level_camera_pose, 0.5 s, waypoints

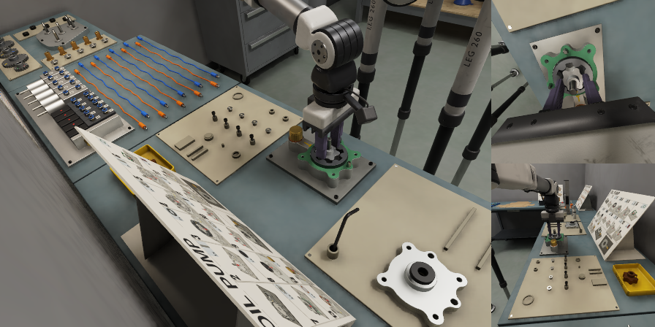R 115 470 492, 0 100 0, -74 0 -68, 35. Base. Camera 527, -9 71 70, 99 13 0
R529617373500600500426500432035 B500500500

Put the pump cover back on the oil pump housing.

R531606369500600500430500429056
